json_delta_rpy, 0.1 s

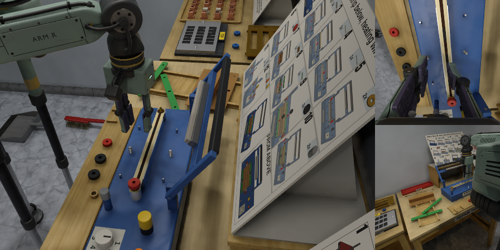R 578 -224 151, 0 0 -100, 99 -16 -1, 34. Base. Camera 793 -822 660, -13 76 -64, 99 14 -4

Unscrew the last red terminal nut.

{"arm": {"position": {"x": 1.2, "y": -6.8, "z": 0.0}, "rotation": {"roll": -0.3, "pitch": -0.3, "yaw": -4.1}}}
